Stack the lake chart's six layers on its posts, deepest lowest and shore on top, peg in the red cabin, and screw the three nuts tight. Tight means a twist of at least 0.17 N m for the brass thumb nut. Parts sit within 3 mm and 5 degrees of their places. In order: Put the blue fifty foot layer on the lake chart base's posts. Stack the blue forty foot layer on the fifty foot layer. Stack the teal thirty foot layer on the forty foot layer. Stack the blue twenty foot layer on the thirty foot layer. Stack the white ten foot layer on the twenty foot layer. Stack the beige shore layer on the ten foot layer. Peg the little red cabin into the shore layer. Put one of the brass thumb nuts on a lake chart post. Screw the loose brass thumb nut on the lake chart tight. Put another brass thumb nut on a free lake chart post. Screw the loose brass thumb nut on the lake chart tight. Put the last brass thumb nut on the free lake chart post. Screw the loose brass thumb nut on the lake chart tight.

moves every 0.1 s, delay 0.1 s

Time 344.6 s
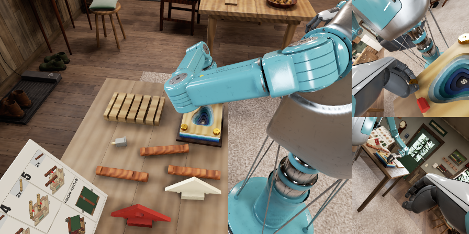C546 R656638513467594496406466490012t516533625i521560626m504560625e728601459 L545672440500600501413500550014t519467623i523439624m506438624e508610389

L501499501500560501500t495473488i498512496m499514494
L501499501500553501500e517487535
L502499501499531501500t496474489i499510496
L502499501t496475489
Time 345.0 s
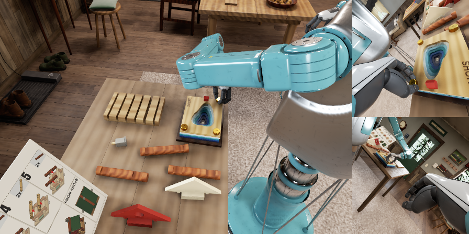C546 R656638513467594496406466490012t516533625i521560626m504560625e728601459 L545671440500600501464499593014t516467623i523439624m506437625e514605403

L502499501500502500500t496476490m500514494
Li498509497
hold
L503499501500499500500t498484494i499505498m499510496
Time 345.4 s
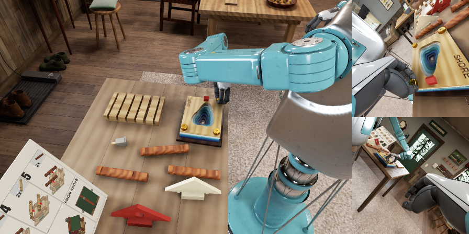C546 R656638513466594496406466490012t516533625i521560626m504560625e728601459 L545671440500600500467500595015t515468623i524439624m507436625e515605403

L504499501500496500500t500496499i500502499m499503499
L504499501500488500500t500501500i501500500m499500500
L504499501501468500500t500501500i500499500m500499500
L503499501501449500500t500501500i500498500m500498500e481505469
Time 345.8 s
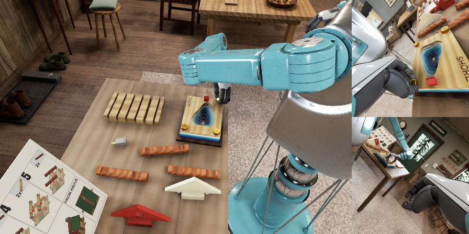C546 R656638513466594496406466490012t516533625i521560626m504560625e728601459 L545671440500600500454500589018t516470624i525438624m506435625e513607400

L501500500500441500500t500502500i499498500m500497500
L500500500500440499500t500507500i499494500m500493500
L500500499500440499500t500509500i499491500
L499500498500441500500t500509500i500493501e483501448
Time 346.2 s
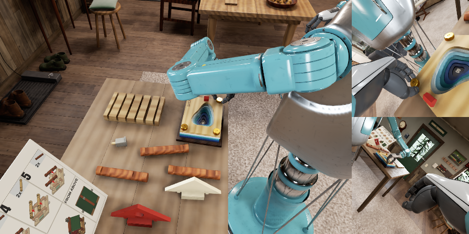C546 R656638513466594496406466490012t516533625i521560626m504560625e728601459 L546671441499600500403499522027t515474624i524433625m506431625e504609381

L499501499501442500500t500503500i500497501
L500500499501444499500
L501500499501446499500e502510457
L502500500501448499500e516529460
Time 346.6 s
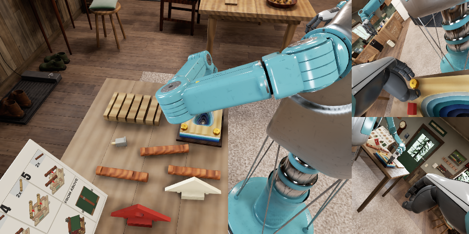C546 R656638513466594496407466490012t516533625i521560626m504560625e728601459 L545671440499600499419499441036t515479624i524428626m506428625e501610361

L501500500501448500500e528542465
L500501499501446501500
L499501500501444501500e537540487
L499500501501442501500
